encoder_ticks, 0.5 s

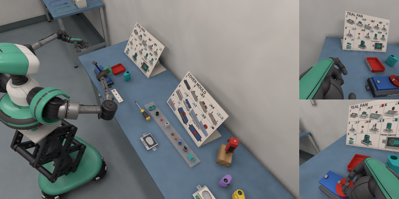R joints 63 41 -73 97 34 -35 97, 595 -13 100, 14 72 -68, 98 -18 2, 0, tips 16 35 124, 16 57 126, 7 44 69, -10 41 62, -22 40 56. L joints 81 37 -75 33 136 -64 -21, 666 250 142, -20 -70 -68, -96 27 0, 30, tips 16 -16 107, 16 -78 108, 6 -43 74, -10 -40 66, -22 -39 59. Torso joints 255. Base. Camera -232 -983 1237, 54 34 -77, 55 -84 1
2766,2514,1214,3157,2438,1651,3148,0,16,35,124,16,57,126,7,44,69,-10,41,62,-22,40,56,2967,2466,1191,2428,3594,1315,1804,30,16,-16,107,16,-78,108,6,-43,74,-10,-40,66,-22,-39,59,255,0,0,2048

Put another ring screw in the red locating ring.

2768,2501,1208,3145,2419,1635,3139,0,16,38,123,16,55,125,7,44,69,-10,41,63,-21,40,56,2967,2466,1191,2428,3595,1315,1803,30,16,-16,107,16,-78,108,6,-43,74,-10,-40,65,-21,-39,59,255,0,0,2048
